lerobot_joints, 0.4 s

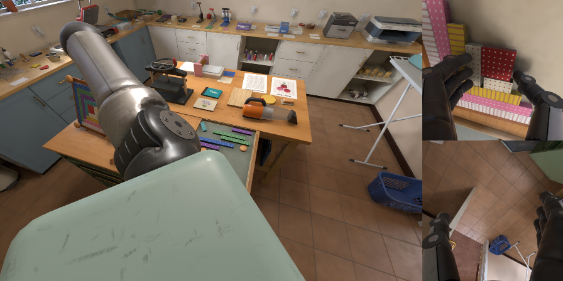R joints -3 135 20 123 -72 44 50, 389 -357 443, 0 0 -100, 0 100 0, 126, tips 0 -75 145, 23 74 147, 0 74 147, -23 74 147. L joints 45 111 -120 85 -29 26 -61, -20 687 41, -14 -17 -97, 63 74 -22, 60, tips 0 40 145, 23 -37 146, 0 -37 147, -23 -38 147. Torso joints 867. Base. Head 64 52. Camera 84 68 728, 27 55 -79, 90 -44 0
{"right_j1.pos": -3.1, "right_j2.pos": 134.7, "right_j3.pos": 20.2, "right_j4.pos": 123.3, "right_j5.pos": -72.0, "right_j6.pos": 43.9, "right_j7.pos": 50.2, "right_grip.pos": 100, "right_thumb_x.pos": 0.0, "right_thumb_y.pos": -75.3, "right_thumb_z.pos": 145.1, "right_index_x.pos": 23.0, "right_index_y.pos": 73.6, "right_index_z.pos": 146.7, "right_middle_x.pos": 0.0, "right_middle_y.pos": 73.6, "right_middle_z.pos": 146.7, "right_ring_x.pos": -23.0, "right_ring_y.pos": 73.6, "right_ring_z.pos": 146.7, "left_j1.pos": 44.5, "left_j2.pos": 110.9, "left_j3.pos": -119.7, "left_j4.pos": 85.1, "left_j5.pos": -29.2, "left_j6.pos": 26.1, "left_j7.pos": -61.3, "left_grip.pos": 47, "left_thumb_x.pos": 0.0, "left_thumb_y.pos": 40.1, "left_thumb_z.pos": 145.1, "left_index_x.pos": 23.0, "left_index_y.pos": -37.5, "left_index_z.pos": 146.5, "left_middle_x.pos": 0.0, "left_middle_y.pos": -37.2, "left_middle_z.pos": 146.9, "left_ring_x.pos": -23.0, "left_ring_y.pos": -37.7, "left_ring_z.pos": 146.9, "t1.pos": 866.7, "forward.pos": 0.0, "left.pos": 0.0, "turn_left.pos": 0.0, "pan.pos": 63.8, "tilt.pos": 51.9}

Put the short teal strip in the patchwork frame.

{"right_j1.pos": -3.1, "right_j2.pos": 134.7, "right_j3.pos": 20.2, "right_j4.pos": 123.2, "right_j5.pos": -72.0, "right_j6.pos": 44.0, "right_j7.pos": 50.1, "right_grip.pos": 100, "right_thumb_x.pos": 0.0, "right_thumb_y.pos": -75.3, "right_thumb_z.pos": 145.1, "right_index_x.pos": 23.0, "right_index_y.pos": 73.6, "right_index_z.pos": 146.8, "right_middle_x.pos": 0.0, "right_middle_y.pos": 73.6, "right_middle_z.pos": 146.8, "right_ring_x.pos": -23.0, "right_ring_y.pos": 73.6, "right_ring_z.pos": 146.8, "left_j1.pos": 44.1, "left_j2.pos": 117.3, "left_j3.pos": -115.0, "left_j4.pos": 90.4, "left_j5.pos": -32.7, "left_j6.pos": 24.1, "left_j7.pos": -63.5, "left_grip.pos": 47, "left_thumb_x.pos": 0.0, "left_thumb_y.pos": 39.9, "left_thumb_z.pos": 145.1, "left_index_x.pos": 23.0, "left_index_y.pos": -37.9, "left_index_z.pos": 146.5, "left_middle_x.pos": 0.0, "left_middle_y.pos": -37.6, "left_middle_z.pos": 146.9, "left_ring_x.pos": -23.0, "left_ring_y.pos": -38.1, "left_ring_z.pos": 146.9, "t1.pos": 866.2, "forward.pos": -0.1, "left.pos": 0.0, "turn_left.pos": 0.0, "pan.pos": 63.7, "tilt.pos": 51.9}
